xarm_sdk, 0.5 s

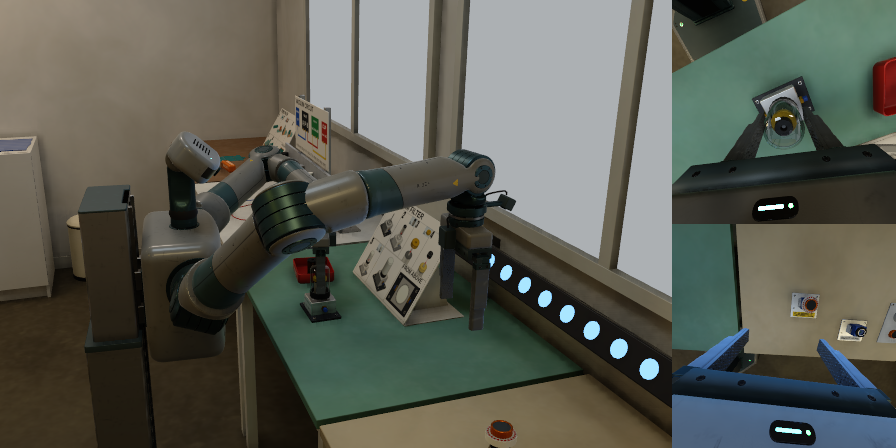R 540 -480 338, 0 0 -100, 0 -100 0, 128. L 431 254 88, 0 0 -100, 18 98 0, 69. Base. Camera 39 -1575 890, 22 92 -31, 97 -23 0
right.set_servo_cartesian([540.1, -480.0, 338.1, -180.0, 0.1, 0.0])
right.set_gripper_position(850)
left.set_servo_cartesian([431.1, 253.8, 88.1, 179.9, -0.1, 169.5])
left.set_gripper_position(460)
base.move(0.0, 0.0, 0.0)

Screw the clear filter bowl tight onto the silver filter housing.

right.set_servo_cartesian([540.2, -480.0, 338.2, -180.0, 0.1, 0.0])
left.set_servo_cartesian([430.8, 254.0, 88.3, 179.7, -0.1, 242.9])
base.move(-0.2, 0.0, 0.0)
